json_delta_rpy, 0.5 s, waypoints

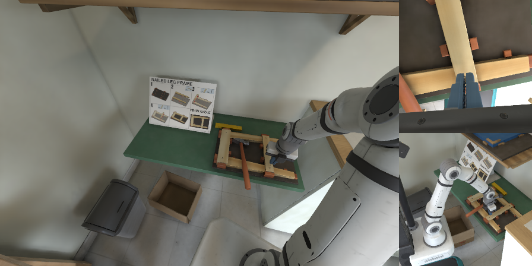R 489 64 908, 11 1 -99, 15 -99 0, 2. Base. Head 29 47. Camera -7 189 1508, 60 33 -73, 49 -87 0

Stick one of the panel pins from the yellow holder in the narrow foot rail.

{"arm": {"position": {"x": -0.6, "y": 0.1, "z": -2.5}, "grip": 0.00}, "head": {"pan": 0.1, "tilt": 0.0}}
